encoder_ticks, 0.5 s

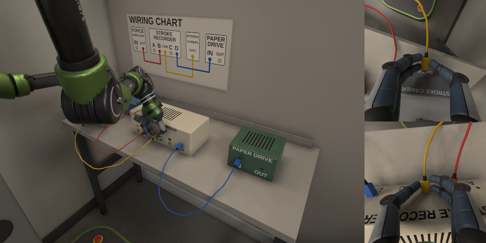R joints -33 3 81 -33 -102 -60, 416 -70 56, 2 4 -100, -3 100 4, 18, tips 0 -18 145, 12 17 146, -12 17 146. L joints -4 -18 101 -36 -95 -71, 322 264 56, 2 -4 -100, -25 97 -4, 12, tips 0 15 144, 12 -14 146, -12 -14 146. Torso joints 749. Base. Camera -108 -594 561, 69 51 -52, 58 -81 -2
1675,2079,2967,1673,885,1362,18,0,-18,145,12,17,146,-12,17,146,2005,1843,3195,1641,972,1242,12,0,15,144,12,-14,146,-12,-14,146,749,0,0,2048

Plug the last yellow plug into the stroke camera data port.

1672,2069,3004,1671,861,1350,27,0,-22,145,12,21,147,-12,22,147,2005,1843,3195,1641,972,1242,0,0,-5,135,12,6,136,-12,7,136,749,0,0,2048
